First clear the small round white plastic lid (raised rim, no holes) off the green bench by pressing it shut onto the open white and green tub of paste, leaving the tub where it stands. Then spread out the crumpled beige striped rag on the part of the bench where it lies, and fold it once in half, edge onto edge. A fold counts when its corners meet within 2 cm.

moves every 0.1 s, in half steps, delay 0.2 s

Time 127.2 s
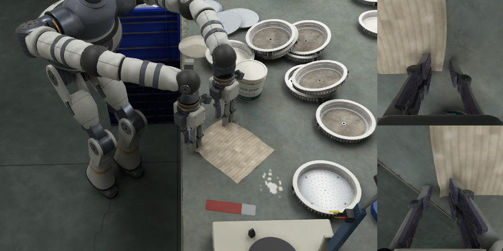C545 R497744486502600498570497429027e432684508 L523744513502600498429503571029e499682577

R501504499 L503504497
R501504499500500500494 L503504497500502500494
R503504497500500500494 L504504496500500500494
R503504497 L506504495500500500495
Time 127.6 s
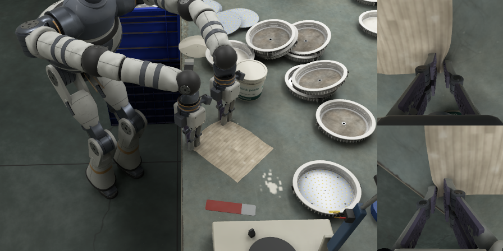C545 R498744485502600498570497429008e433684508 L524744512502600498429503571009e498683576

hold
hold
hold
hold
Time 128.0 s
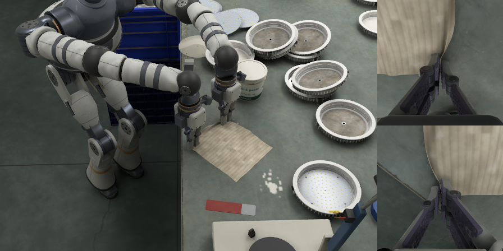C545 R498744485502600498570497429002e433685509 L525744512502600498430503571002e497684575

hold
R504490496497498497500 L503490495496498498500
R509476492496498493500 L508476491493498495500
R515458487492498488500 L513458488488498492500
R518448481490498485500e488462495 L519448483485498489500
R527446471487500482500 L528446475481500487500e506472513
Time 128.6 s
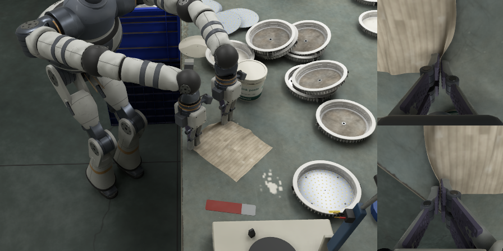C545 R499741484506600496570493429002e432681508 L526741510504600495429507570002e499680577

R536450463486500478500 L536448465478500484500e504484507
R542464457482500473500 L542462460476500481500
R547470450479500470500 L548468455472500477500
R547490450478500472500 L548490455473500479500
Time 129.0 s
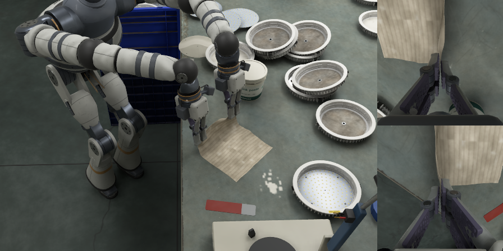C545 R505730477519597486569477431002e430677507 L532730505514597481430523568002e499676579

R548506452479500473500 L547506456473500479500
R545520455480500475500 L545520457474500480500
R542526460480500475500 L541528461477500480500
R535534467483500478500 L535534467481500485500
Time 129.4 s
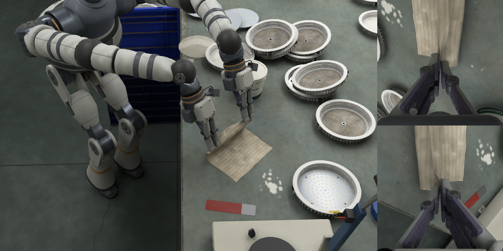C545 R515729467537589473562454436002e430679507 L542729496528589463436546561002e501678579

R529536472486500481500 L527536471484500488500
R524538473488500484500 L524536476485500489500
R521536479490500485500 L520536480487500488500
R517530483491500487500 L515534484489500491500
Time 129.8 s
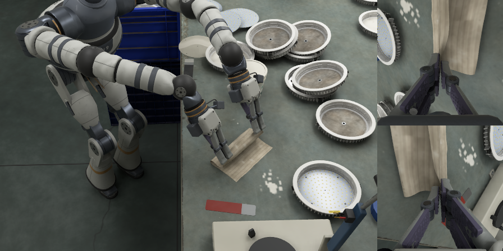C545 R522735461550579463554439442002e430685505 L549735489537580453441559554002e501684578

R512526487492500491500 L512526487492500494500
R508516491 L507514493
R504508499499500499500
L500502500
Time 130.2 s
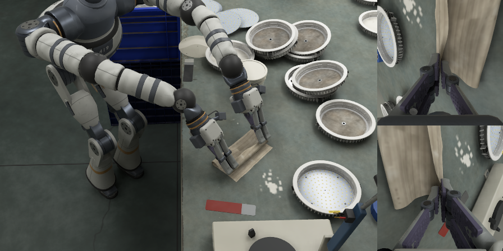C545 R525741457555573459549432446002e431689506 L552741486541575447444566550002e500688577

hold
hold
hold
R508500491495500494500 L504500496497500497500
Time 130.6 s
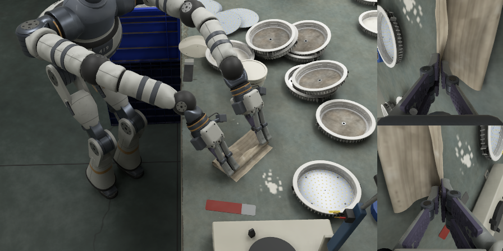C545 R525741457556572459549431446002e431689506 L552741486541574447444566550002e500688577

R515502484489500488510 L506500492495500494510
R512504489 L507502493
R504502496
R501498499 L500500500
